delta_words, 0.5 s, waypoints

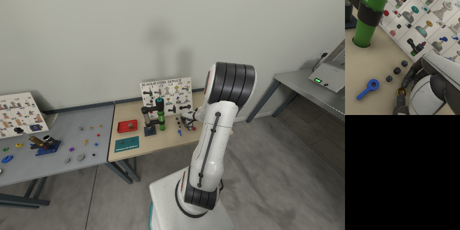R 109 762 575, 1 100 0, -49 0 87, 8, tips 24 44 155, 26 85 157, 9 62 93, -14 58 83, -30 58 75. Base. Head -23 48. Camera 1521, 0 74 67, 100 0 0

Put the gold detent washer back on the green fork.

R up 5 close 8t501504499i501496498m500502495r500504496l500501497 B500500500
